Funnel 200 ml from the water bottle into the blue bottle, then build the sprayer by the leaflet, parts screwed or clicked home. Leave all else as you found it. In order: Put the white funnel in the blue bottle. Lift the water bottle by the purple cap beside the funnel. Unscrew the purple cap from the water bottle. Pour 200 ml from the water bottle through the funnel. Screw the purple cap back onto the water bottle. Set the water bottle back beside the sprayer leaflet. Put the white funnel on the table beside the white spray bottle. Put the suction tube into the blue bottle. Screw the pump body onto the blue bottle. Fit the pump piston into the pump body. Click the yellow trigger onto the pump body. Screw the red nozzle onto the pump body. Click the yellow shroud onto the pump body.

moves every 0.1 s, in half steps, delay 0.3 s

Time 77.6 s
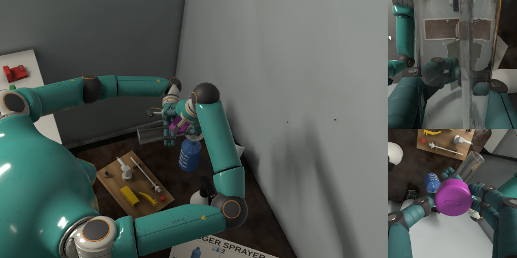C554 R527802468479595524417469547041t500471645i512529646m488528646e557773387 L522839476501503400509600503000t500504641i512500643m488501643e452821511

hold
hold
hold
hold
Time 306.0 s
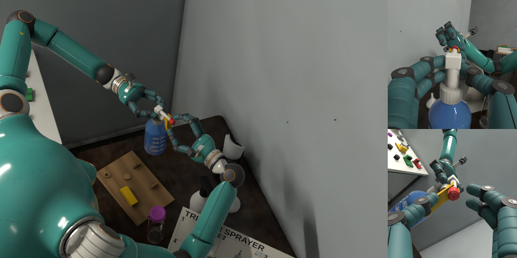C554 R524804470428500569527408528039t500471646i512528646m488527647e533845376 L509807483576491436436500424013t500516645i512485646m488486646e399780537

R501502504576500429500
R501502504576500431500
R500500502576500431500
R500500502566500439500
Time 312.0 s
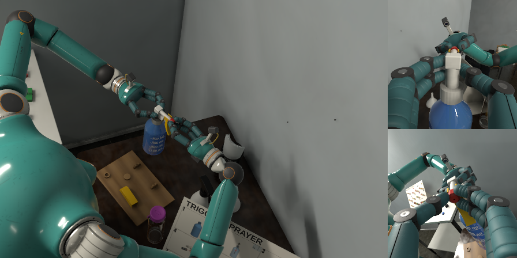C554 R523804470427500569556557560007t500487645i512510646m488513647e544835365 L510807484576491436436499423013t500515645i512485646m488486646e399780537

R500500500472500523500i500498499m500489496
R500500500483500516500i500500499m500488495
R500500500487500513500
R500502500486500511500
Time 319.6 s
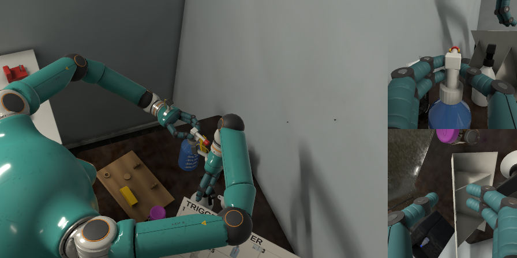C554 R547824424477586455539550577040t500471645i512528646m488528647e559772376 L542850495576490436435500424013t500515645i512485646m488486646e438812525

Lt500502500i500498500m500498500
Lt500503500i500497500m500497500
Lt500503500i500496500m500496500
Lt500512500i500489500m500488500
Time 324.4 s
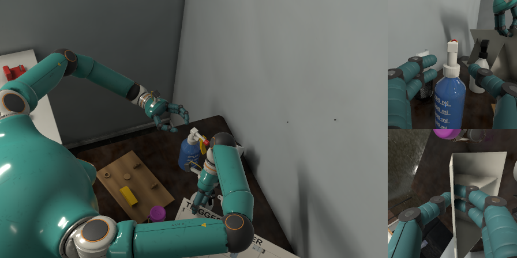C554 R544837416478586455537550578000t500493645i512508647m488508646e560770369 L530852504576490436436500424044t500531645i512470647m488470647e429811529

R495500470498492500500
R495500470498492500500
R497500470500492500500
R497500470500492500500
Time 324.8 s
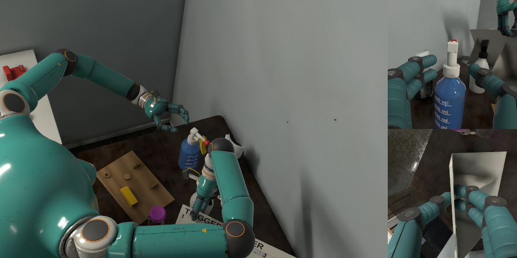C554 R543837410481587454534550580000t500493645i512508647m488508646e560769364 L530852504576490436436500424044t500531645i512470647m488470647e429811529

R495500470500494500500
R495500470500494500500
R496500474500494500500
R497500478498494500500
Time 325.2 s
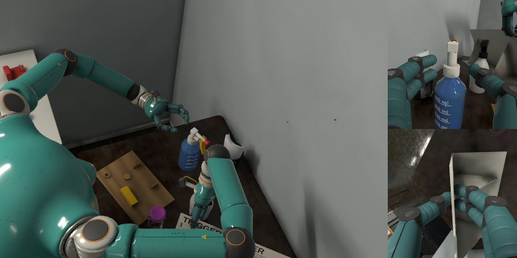C554 R542837404483586452529550581000t500493645i512508647m488508646e559769358 L530852504576490436436500424044t500531645i512470647m488470647e429811529

R498500482
R499500486500496500500
hold
R500500498
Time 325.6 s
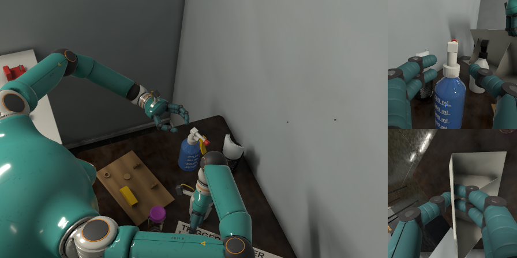C554 R541837398486586452525551582000t500493645i512508647m488508646e559768354 L530852504576490436436500424044t500531645i512470647m488470647e429811529

hold
hold
Rt500507497i500494498m500494498
Rt500501500i500499500m500499500
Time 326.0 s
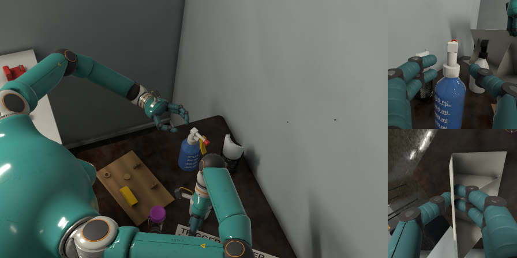C554 R541837397486586452524550583000t500493645i512508647m488508646e559768353 L530852504576490436436500424044t500531645i512470647m488470647e429811529

Rt500499500i500501500m500501500
Rt500498500i500503500m500503500
Rt500497499i500504499m500504499
Rt500491500i500508500m500508500
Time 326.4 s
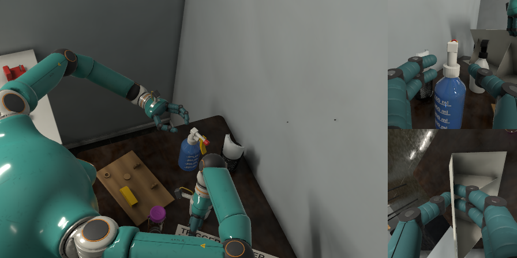C554 R541837397486586452524550583000t500492646i512509647m488509647e559768353 L530852504576490436436500424044t500531645i512470647m488470647e429811529

Rt500486500i500512500m500512500
hold
hold
hold
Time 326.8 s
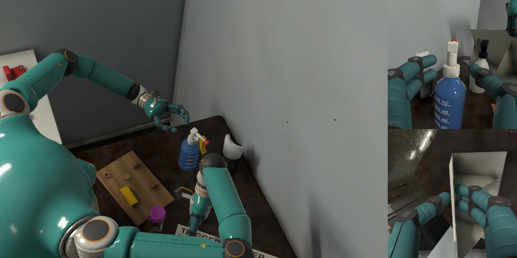C554 R541837397486586451524550583012t500485645i512515647m488515646e559768353 L530852504576490436436500424044t500531645i512470647m488470647e429811529

hold
hold
R501488506t500499500i500501500m500501500
R506466519
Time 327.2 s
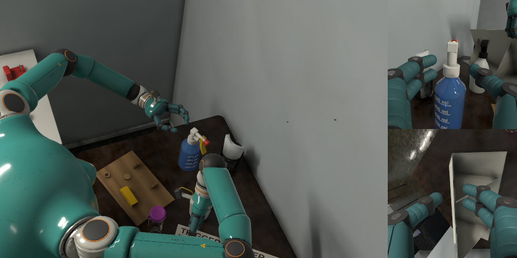C554 R541837397486586451524550583029t500476645i512522647m488522646e559768353 L530852504576490436436500424044t500531645i512470647m488470647e429811529

R505454532503494503500t500498500i500502500m500502500
R501456539506484507500
R496466546511468512500t500497500i500503500m500504500
R488478554519448520500i500503500m500503500e499492533
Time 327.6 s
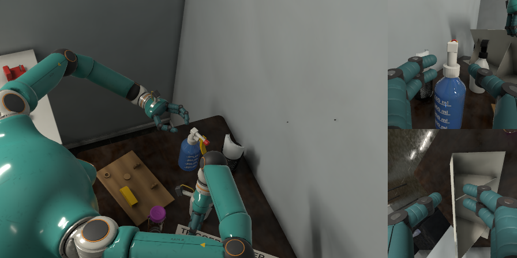C554 R542832400486587452523550583031t500475645i512523647m488523647e559766356 L530852504576490436436500424044t500531645i512470647m488470647e429811529

R479490558524434523500t500496500i500504500m500504500e499494533
R473502562526430523500
R467516559524430523500t500496500i500504500m500503500
R462530558523432521500
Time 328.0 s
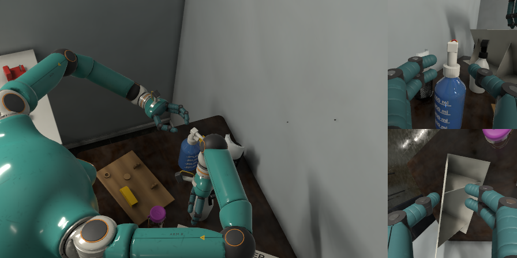C554 R541826411490590458491541591037t500473646i512526647m488527647e559764363 L530852504576490436436500424044t500531645i512470647m488470647e429811528

R457546555521434518500t500497500i500503500m500503500
R453558552520436514500
R448566551519438512500t500498500i500502500m500503500
R445572548519440510500e495542548
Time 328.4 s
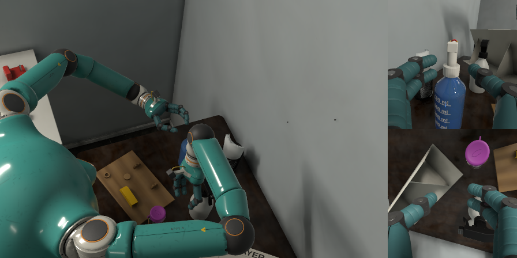C554 R533831424494595471440520578045t500468646i512530647m488530647e559770372 L530852504576490436436500424044t500531645i512470647m488470647e429811529

R443576546516440509500t500498500i500502500m500502500
R441576545516438507500
R436576542516436507500
R433574538514436507500
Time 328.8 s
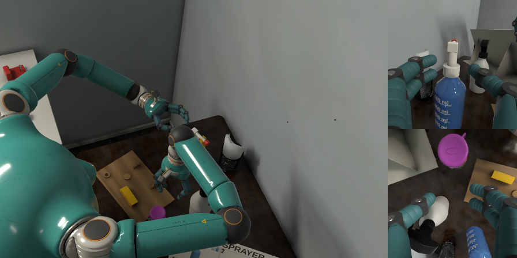C554 R522846436497598481410505543049t500466646i512532647m488533647e559780383 L530852504576490436436500424044t500531645i512470647m488470647e429811529

R430570535514434505500t500499500i500501500m500501500
R427568531513432503500
R425568530511430502500e465540560
R423568530511430502500e460538559
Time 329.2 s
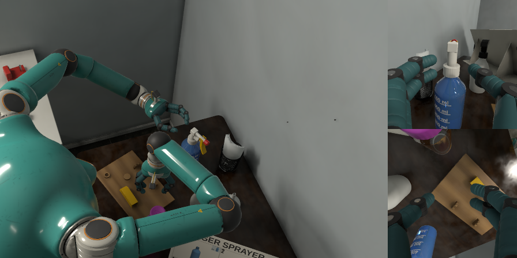C554 R508863445499600491400498495051t500465645i512533647m488533647e554792395 L530852504576490436436500424044t500531645i512470647m488470647e429811528

R439552522509448502500
R471524509504476501500
hold
hold
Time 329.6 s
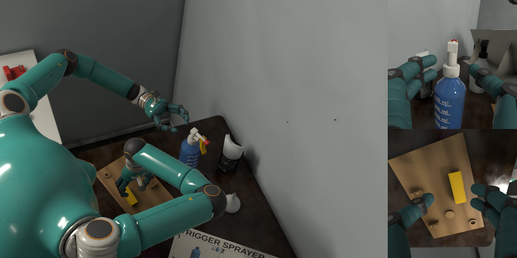C554 R491878452500600498416499446052t500465645i512534647m488534647e546801407 L530852504576490436436500424044t500531645i512470647m488470647e429811529

hold
hold
R502518501
R504536501t500501500m500499500
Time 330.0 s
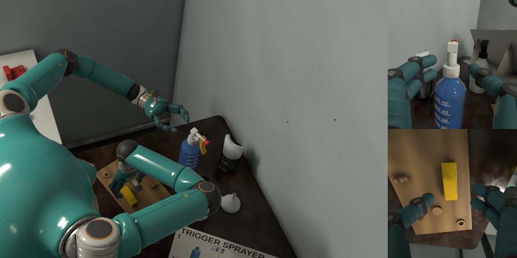C554 R489879453500600500419500441052t500465645i512534647m488534647e546801408 L530852504576490436436500424044t500531645i512470647m488470647e429811528

R504542501
R502542501i500499500
R502544501502500500500
R502540501
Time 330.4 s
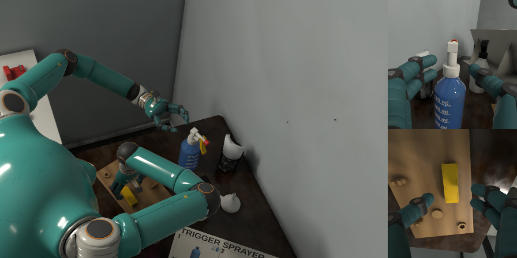C554 R490884453500600499419499441052t500465645i512534647m488534647e545805407 L530852504576490436436500424044t500531645i512470647m488470647e429811528

R502524501
R500508500
hold
Rt500504500i500495500m500496500
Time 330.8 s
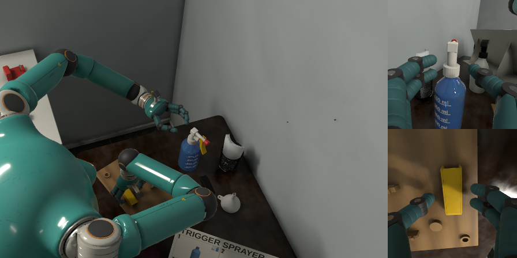C554 R491893453500600500419500441051t500465645i512533647m488533647e544810407 L530852504576490436436500424044t500531645i512470647m488470647e429811528

Rt500505500m500495500
Rt500505500i500494500m500495500
Rt500505500i500494500m500495500
Rt500505500i500494500m500495500
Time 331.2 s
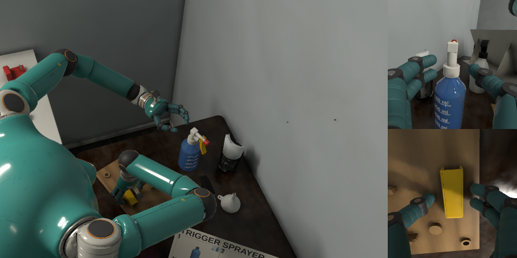C554 R490893453500600500419500441047t500467646i512531647m488532647e544810407 L530852504576490436436500424044t500531645i512470647m488470647e429811528

Rt500505500i500494500m500495500
Rt500505500i500494500m500495500
Rt500505500i500494500m500495500
Rt500505500i500494500m500495500
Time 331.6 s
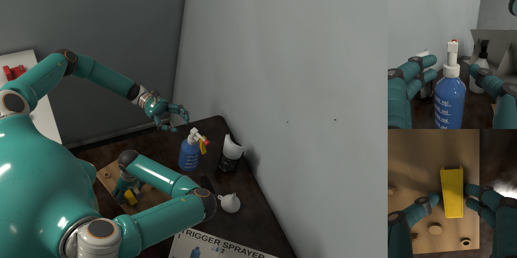C554 R490893453500600500419500441034t500474646i512524647m488526647e544810407 L530852504576490436436500424044t500531645i512470647m488470647e429811528

Rt500505500i500494500m500495500
Rt500500499i500499499m500495500
Rt500506498i500494498m500496499
Rt500513495i500490496m500492497
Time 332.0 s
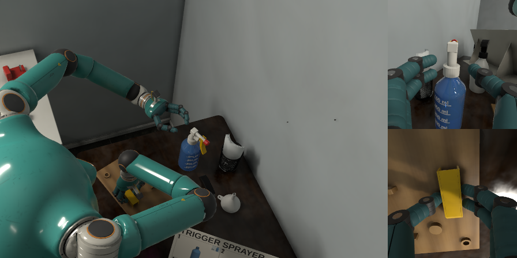C554 R491893453500600500419500441024t500478646i512518647m488520647e544810407 L530852504576490436436500424044t500531645i512470647m488470647e429811528

Rt500518493i500487495m500489495
hold
R502494500i500487495m500489496
R510458506
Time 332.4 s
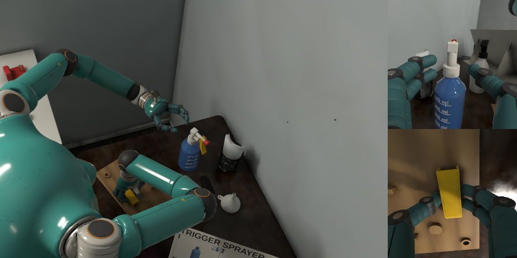C554 R491893453500600500419500441022t500479645i512517647m488519647e544810407 L530852504576490436436500424044t500531645i512470647m488470647e429811528

R520420514500498500500t500516494
R536412524498496500500
R551418535498496500500
R561422541500496500500
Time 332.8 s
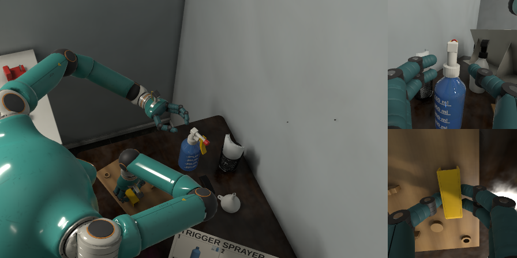C554 R492887454500600500419500441021t500480645i512517647m488518646e546804406 L530852504576490436436500424044t500531645i512470647m488470647e429811528

R561424543500496500500
R562426545
R562424547500496500500
R560422548
